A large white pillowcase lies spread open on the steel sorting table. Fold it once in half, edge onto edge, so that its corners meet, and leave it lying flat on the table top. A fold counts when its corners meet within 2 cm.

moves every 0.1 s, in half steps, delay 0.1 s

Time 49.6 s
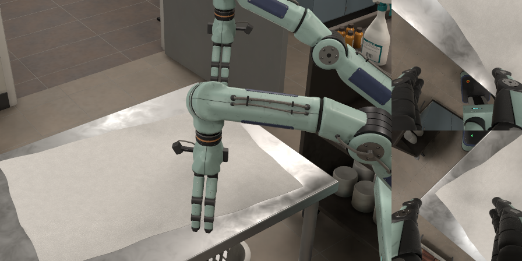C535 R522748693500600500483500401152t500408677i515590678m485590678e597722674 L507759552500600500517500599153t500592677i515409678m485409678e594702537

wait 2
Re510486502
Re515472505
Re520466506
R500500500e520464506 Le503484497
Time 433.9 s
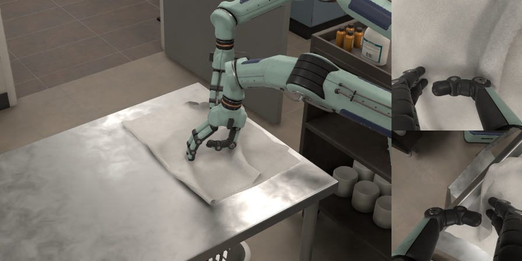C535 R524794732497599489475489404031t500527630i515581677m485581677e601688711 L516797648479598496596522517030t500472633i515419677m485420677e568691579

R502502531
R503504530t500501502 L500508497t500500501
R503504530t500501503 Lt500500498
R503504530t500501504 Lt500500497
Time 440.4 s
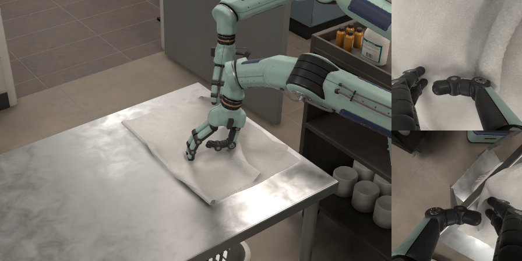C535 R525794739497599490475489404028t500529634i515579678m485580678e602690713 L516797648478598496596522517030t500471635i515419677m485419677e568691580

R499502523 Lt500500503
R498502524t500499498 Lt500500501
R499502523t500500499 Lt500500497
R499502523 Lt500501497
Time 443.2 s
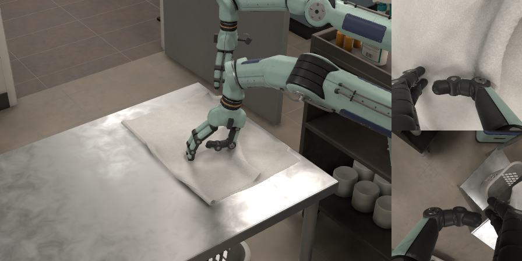C535 R528793764497599490475490404028t500528630i515579678m485579678e600711718 L516797648478598496596522517030t500472636i515419677m485419677e568691579

R497478500t500500502 L495506494t500500501
R499476499500502500500t500499498 L493506493t500500497
R499472493500504500500 L492506491t500501497
R498470486500508500500 L490506490t500501497
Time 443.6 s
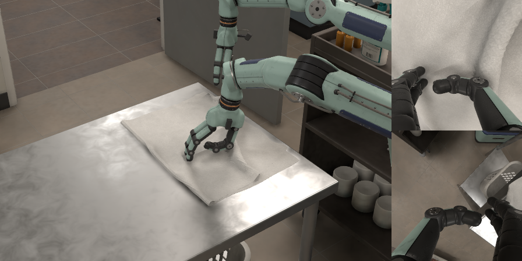C535 R528789763497599490474490404029t500528631i515579678m485579678e600709718 L515797648479598496596522517030t500472635i515419677m485419677e568691579

R494474476500514500500 L492506491t500500497
R490482466500520500500 L493506490
R487488460499524499500t500500501 L493508490
R489492456499528499500 L492508491t500500501
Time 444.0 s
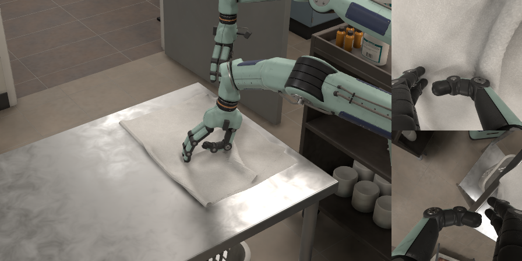C535 R526784758496599491463490408029t500527629i515579678m485579678e602699717 L513797646479598497596521517030t500472632i515419677m485419677e567692578

R486496453500530500500t500501502 L493508493t500500502
R485496448500532500500t500501502 L493506493t500500504
R485498448500532500500 L492506491
R484498450500530500500t500500498 L492506491t500500498
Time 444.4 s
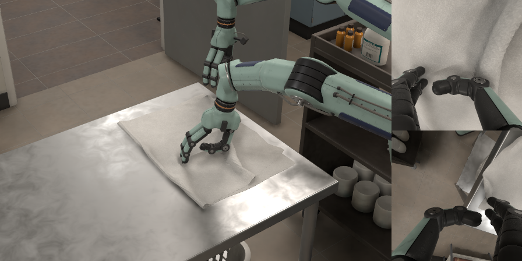C535 R523783746494599492441490420028t500528632i515579678m485579678e602687712 L511797645479598497596521517030t500472635i515419677m485420677e567693577

R486496456500528500500t500499497 L493508493
R487496460500526500500t500499498 L495508494
R490496468500520500500 L496508493
R494498476500516500500 L496506493t500500501
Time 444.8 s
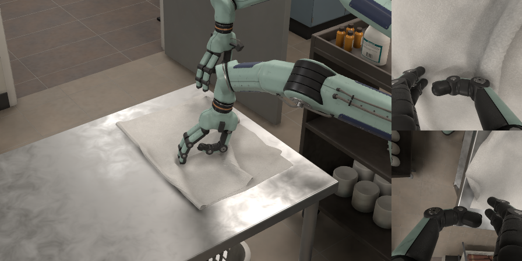C535 R520783738493600493428490432029t500528629i515579678m485579678e601683709 L510797644479598497596521517030t500472632i515419677m485420677e566693577

R496498484t500500501 Lt500500502
Rt500500502 Lt500500503
Rt500501502 Lt500500503
hold
